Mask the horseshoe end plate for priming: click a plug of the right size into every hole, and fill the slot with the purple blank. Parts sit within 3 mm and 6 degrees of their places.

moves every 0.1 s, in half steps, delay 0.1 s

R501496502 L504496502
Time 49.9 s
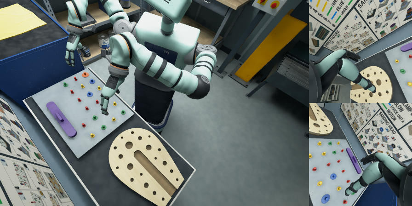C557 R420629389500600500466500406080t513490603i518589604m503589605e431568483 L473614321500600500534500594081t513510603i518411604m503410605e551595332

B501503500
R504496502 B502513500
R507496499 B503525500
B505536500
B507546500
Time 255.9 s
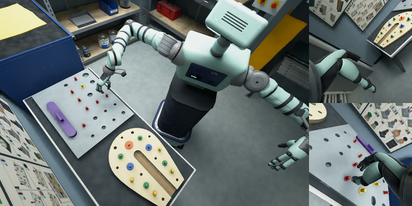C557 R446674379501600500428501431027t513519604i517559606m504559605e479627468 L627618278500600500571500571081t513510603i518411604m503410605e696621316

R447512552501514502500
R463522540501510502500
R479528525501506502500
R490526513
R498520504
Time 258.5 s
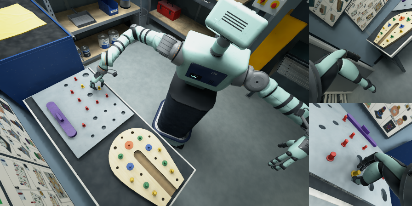C557 R432688392500600501421501439027t513519604i517559606m504559605e485635472 L627618278500600500571500571081t513510603i518411604m503410605e696621316

hold
Rt500502500i500496500m500498500
Rt500505500i500494500m500495500
Ri500494500
Ri500494499m500495500
Rt500503500i500494500m500495500
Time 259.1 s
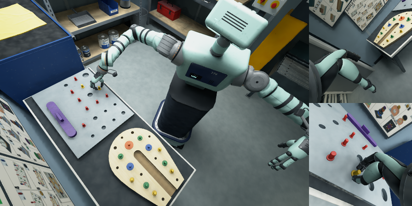C557 R432688392500600501421501439018t513523604i517554606m504555605e485635472 L627618278500600500571500571081t513510603i518411604m503410605e696621316

Rt500503500i500495500m500495500
Rt500503500i500495500m500495500
Rt500504500i500494500m500495500
Ri500494500m500495500
Rt500499500i500499499m500495500
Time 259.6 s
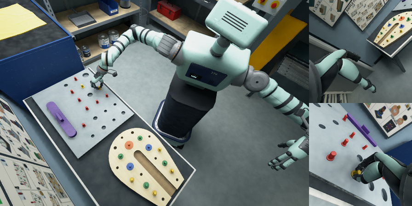C557 R432688392500600501421501439009t513526604i517548606m504548605e485635472 L627618278500600500571500571081t513510603i518411604m503410605e696621316

Ri500500499m500495500
Rt500505499i500494498m500500499
Rt501511498i500492498m500500499
Rt500508498i500493498m500501499
Ri499494498
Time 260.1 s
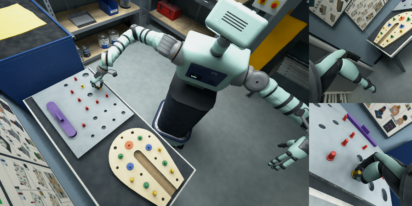C557 R432688392500600501421501439005t513527605i518546606m504544605e485635472 L627618278500600500571500571081t513510603i518411604m503410605e696621316

Rt501506498m500499499
R501492502
R501486502
R500482500
R498480501
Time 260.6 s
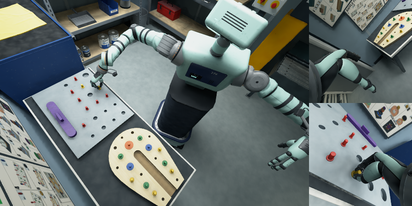C557 R432687392500600501421501439005t512527604i518546606m503545604e485635472 L627618278500600500571500571081t513510603i518411604m503410605e696621316

R501474502
R503466500
R508456494
R514448482500496500500
R530454464500492500500
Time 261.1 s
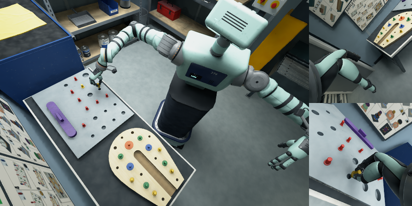C557 R433677391500600501421501439005t512527604i518546606m503545604e483628472 L627618279500600500571500571081t513510603i518411604m503410605e696621316

R546466449500488500500
R556482435499486498500t502507498i500493498
R560494427499484498500t503508498
R563496428500482500500i499492497
R564496429498482501500
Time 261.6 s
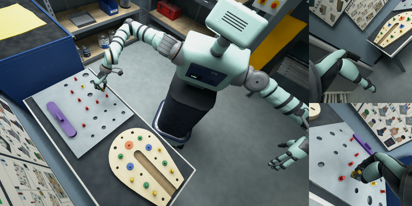C557 R445672376500600501428501430005t513528604i519545606m503545604e475624465 L627618278500600500571500571081t513510603i518411604m503410605e696621316

R566496428497482500500t502508498
R566498425499482498500m500499500
R566496422499482498500
R566494425499482498500
R552494444499486498500
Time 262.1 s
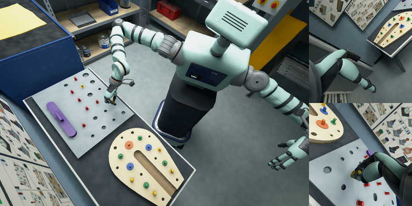C557 R463672355500600501441500419005t513528604i518545606m503545605e463616446 L627618279500600500571500571081t513510603i518411604m503410605e696620316

R539494459499490498500
R532494467499490498500
R528494468497492500500e532350388
R538494455497488500500e548364370
R557498437502482499500e547420369
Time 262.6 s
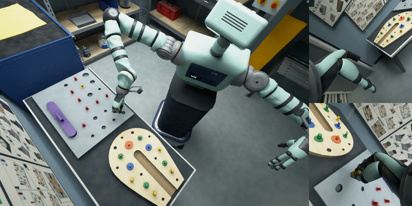C557 R473672342499600500449500414004t513528604i518545606m503545605e462588421 L627618279500600500571500571081t513510603i518411604m503410605e696620316

R564502426502482499500e536466385
R560506427499484498500e522500409
R549512439498486497500e510522431
R537520453498488497500e504532446
R523528471497492500500e501534459
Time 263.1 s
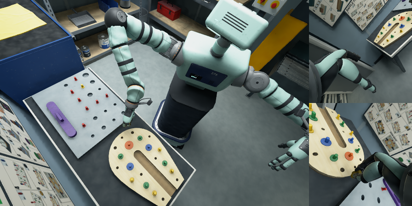C557 R489674324500600502463501407004t514528604i518545606m503545605e471579393 L627618278500600500571500571081t513510603i518411604m503410605e696620316

R510532487497496500500
R502524496
R500516500
Rt500508498
hold
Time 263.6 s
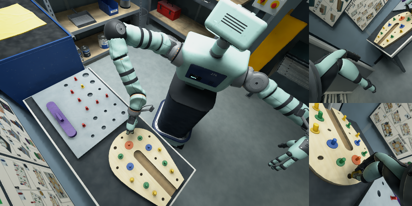C557 R492682319500600501467501406004t514528604i518545606m503545605e471585385 L627618278500600500571500571081t513510603i518411604m503410605e696620316

hold
hold
hold
R500498503
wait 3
R501498502496500498500
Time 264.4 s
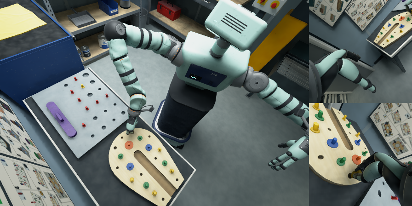C557 R492682319500600500466500406004t513528604i518545606m503545605e471586385 L627618278500600500571500571081t513510603i518411604m503410605e696621316

R504498502493500498500
R502500503495500497500
R502502503
R501502504
R500504503
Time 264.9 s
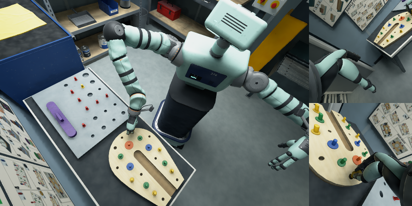C557 R493683319502600497466498406004t513528604i518545606m503545605e469587387 L627618278500600500571500571081t513510603i518411604m503410605e696621316

R501508502
R502508503
R501510504
R498512504
R498508501
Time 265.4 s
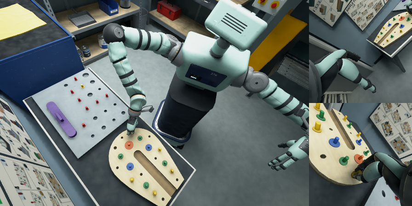C557 R493685320502600497466498406004t513528604i518545606m503545605e469589385 L627618278500600500571500571081t513510603i518411604m503410605e696621316

R500504500
hold
hold
R498500501
hold
Rt500509497i500495498
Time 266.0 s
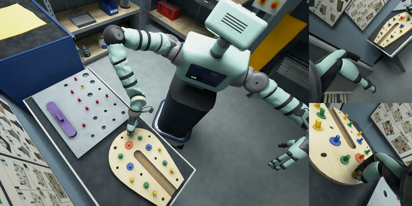C557 R493687320502600497466498406003t513528604i518544605m503545605e469590385 L627618278500600500571500571081t513510603i518411604m503410605e696621316

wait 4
R498502501
R498506501
R498506501
R498506504
R498506504
hold
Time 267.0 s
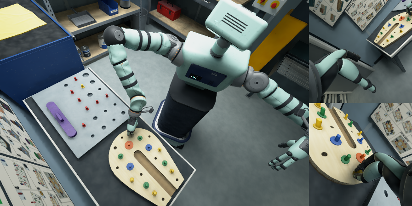C557 R493688320502600497467498406003t513529604i518543605m503546605e469591384 L627618278500600500571500571081t513510603i518411604m503410605e696621316

R497500502
R498496504
R497492502
R497488502
hold
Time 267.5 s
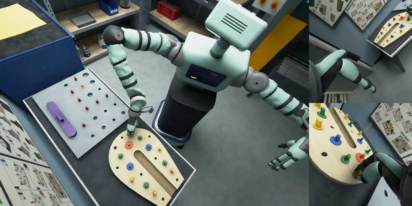C557 R493687320502600497467498406003t513529604i518544605m503546605e469590385 L627618278500600500571500571081t513510603i518411604m503410605e696621316

Rt500507498m501496498
R500494503
hold
Rt500504499i499496499m500497499
hold
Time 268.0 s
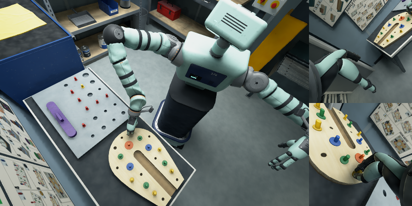C557 R493686320502600497466498406003t513529604i518544605m504547606e469590385 L627618278500600500571500571081t513510603i518411604m503410605e696620316

Rm500496498
hold
hold
R498496501
R498492501
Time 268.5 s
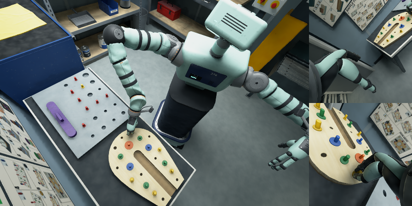C557 R493686320502600497466498406004t513528604i518543606m504546605e469590385 L627618278500600500571500571081t513510603i518411604m503410605e696621316

R500488503
R500488503t501506498i499497499
R501488502
R501488502
hold
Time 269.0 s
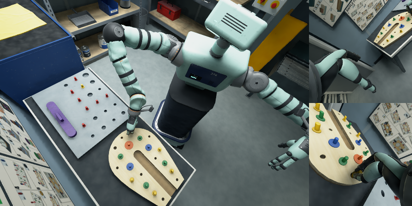C557 R493684320502600497466498406004t513528604i517544606m504546605e469588386 L627618278500600500571500571081t513510603i518411604m503410605e696620316

R500494500
hold
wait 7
R502498503
R502500503
R501502502
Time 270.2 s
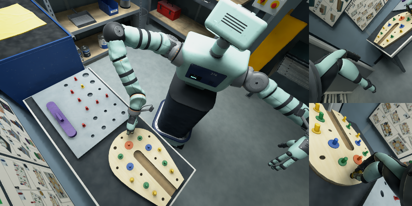C557 R493683320502600497466498406004t513528604i517544606m504546605e469588386 L627618278500600500571500571081t513510603i518411604m503410605e696621316

R500504503
R500506503
R500506503
R501506502
R501506502
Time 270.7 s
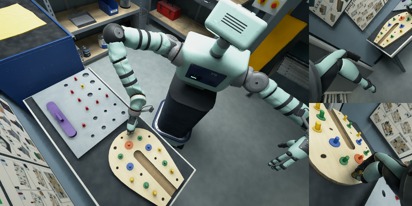C557 R493685320502600497466498406004t513528604i517544606m504546605e469589385 L627618278500600500571500571081t513510603i518411604m503410605e696621316

R500506503
R500504503
hold
hold
Rt500507498m500496498
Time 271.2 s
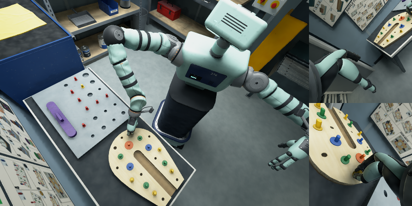C557 R493687320502600497466498406004t513528604i517544606m504546605e469590385 L627618278500600500571500571081t513510603i518411604m503410605e696621316

hold
hold
hold
hold
R500502503
R500504503
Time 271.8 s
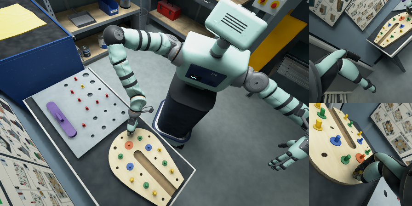C557 R493687320502600497466498406003t513529604i517544606m503546605e469590384 L627618278500600500571500571081t513510603i518411604m503410605e696621316

R501508502t499507498
R501510502i500496498
R500508503m501497499
R500510503
hold
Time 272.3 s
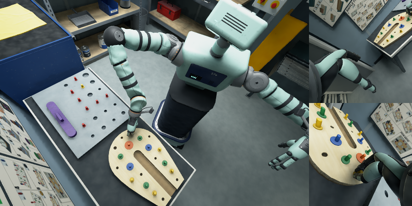C557 R493688319502600496466497406003t513529604i518543605m503546605e469591384 L627618279500600500571500571081t513510603i518411604m503410605e696621316

hold
hold
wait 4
R501504504
R501500504
R500496503
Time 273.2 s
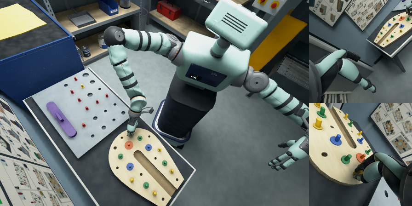C557 R493688319502600496466497406003t513529604i518543605m504546605e469591384 L627618278500600500571500571081t513510603i518411604m503410605e696621316

R500492503
Rt499508498m500495498
Rt499505499i500498500m500496498
Rt499506498m500495497
Rt499507498i500497499
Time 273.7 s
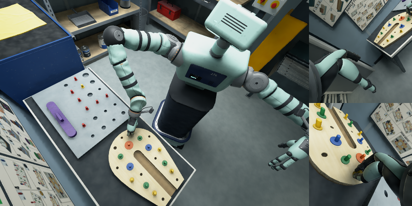C557 R493687319502600497466498406004t513528604i518544606m504546605e469590384 L627618278500600500571500571081t513510603i518411604m503410605e696620316

Ri499496498
hold
Rt499508498
Ri500497499
hold
hold
R500494503
R500492503
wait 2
